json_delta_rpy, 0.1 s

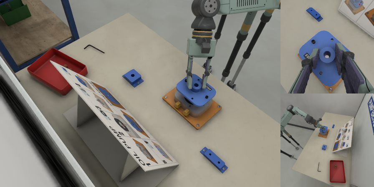R 735 318 127, 41 44 -79, 73 -68 0, 35. Base. Camera 1191 578 766, -36 -45 -82, -78 63 -1

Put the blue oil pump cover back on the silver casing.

{"arm": {"position": {"x": 0.0, "y": 0.0, "z": -1.9}, "grip": 0.17}}
